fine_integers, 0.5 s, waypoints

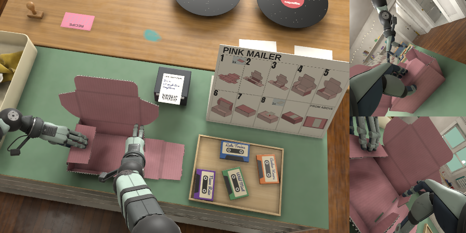R 516 -136 99, 7 0 -100, 100 4 7, 81, tips 3 -23 96, 17 57 108, 4 125 89, -15 119 85. L 545 76 74, -4 -29 -96, 12 95 -29, 45, tips 14 -31 104, 16 -88 105, 4 -91 105, -11 -90 102. Base. Camera 224 -263 1100, 38 0 -92, 1 -100 1
51590,-13611,9864,21368,22337,751,8060,257,-2349,9583,1748,5744,10843,386,12522,8947,-1458,11901,8474,54528,7626,7357,-1970,-30782,4636,4547,1384,-3121,10392,1631,-8800,10452,351,-9056,10532,-1056,-8989,10232,0,0,0

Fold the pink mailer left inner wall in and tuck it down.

50681,-13646,8825,23891,19313,854,8060,241,-2480,9507,1765,6116,10842,388,12538,8931,-1465,11916,8459,54530,7649,7293,-1972,-30783,4588,4228,1359,-3309,10337,1636,-8719,10479,366,-8876,10573,-1049,-8983,10236,-5,-3,-4
